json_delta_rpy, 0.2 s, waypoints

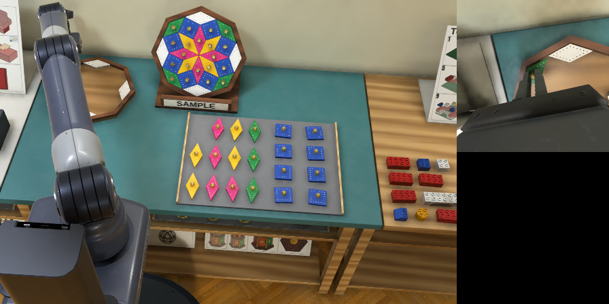R 737 244 49, 20 3 -98, 17 -99 0, 11. Base. Camera -560 -291 1296, 61 0 -79, 5 -100 4

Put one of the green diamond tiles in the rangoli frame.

{"arm": {"position": {"x": 2.1, "y": -1.9, "z": -8.0}, "rotation": {"roll": 0.2, "pitch": -0.4, "yaw": 0.8}, "grip": 0.00}, "base": {"forward": 0.2, "left": -0.2, "turn_left": 0.0}}
